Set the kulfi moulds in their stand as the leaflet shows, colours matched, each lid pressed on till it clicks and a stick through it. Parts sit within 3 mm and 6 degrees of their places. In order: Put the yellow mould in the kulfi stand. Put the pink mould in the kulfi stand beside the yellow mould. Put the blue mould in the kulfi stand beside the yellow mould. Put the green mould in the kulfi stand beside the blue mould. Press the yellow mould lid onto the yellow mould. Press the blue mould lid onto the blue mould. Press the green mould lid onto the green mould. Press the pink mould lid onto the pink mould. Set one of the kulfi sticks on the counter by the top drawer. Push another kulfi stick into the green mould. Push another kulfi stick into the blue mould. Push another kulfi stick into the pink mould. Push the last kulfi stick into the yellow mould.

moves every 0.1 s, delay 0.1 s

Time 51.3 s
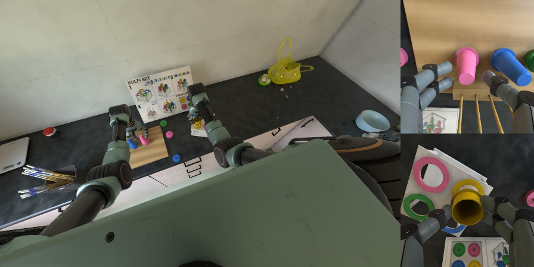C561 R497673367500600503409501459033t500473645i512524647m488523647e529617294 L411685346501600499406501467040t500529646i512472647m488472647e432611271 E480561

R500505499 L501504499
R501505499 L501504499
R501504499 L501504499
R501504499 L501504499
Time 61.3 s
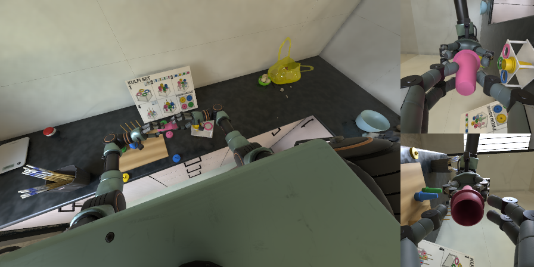C561 R471647343405500468500400499053t500464645i512535647m488535647e549623291 L454648339595499532501600500021t500519645i512481647m488482646e427623249 E480561

Rt500505500i500495500m500495500
Rt500505500i500494500m500494500
Rt500505500i500494500m500494500
Rt500505500i500494500m500494500
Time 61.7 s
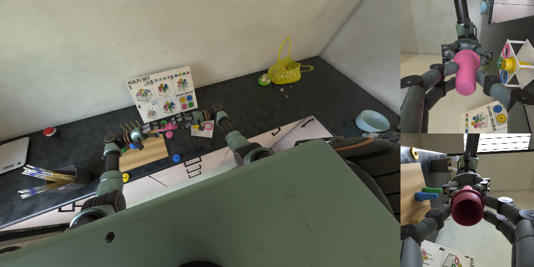C561 R471647343405500468500400499040t500471646i512528647m488528647e549623291 L454648339595499532501600500021t500519645i512481647m488482646e427623249 E480561

Rt500505500i500494500m500494500
Rt500501500i500499500m500499500
Rt500505499i500496499m500497499
Rt500510497i500493498m500494498
Rt500513496i500491497m500491497
Rt500512496
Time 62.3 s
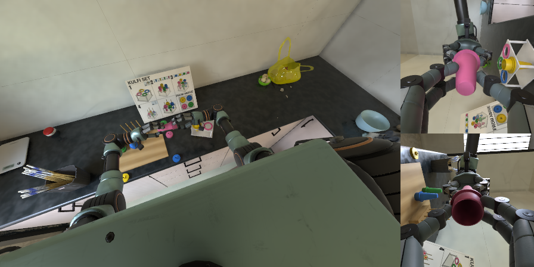C561 R471647343405500468500400499035t500473646i512525647m488524647e549623291 L454648339595499532501600500021t500519645i512481647m488482646e427623249 E480561

Ri500490497
Rt500512497m500491498
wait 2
Lt500497499i500503499m500502499
Lt500501500i500501500m500501500
Lt500502500i500499500m500498500
Lt500502500i500497500m500497500
Lt500503500i500496500m500496500
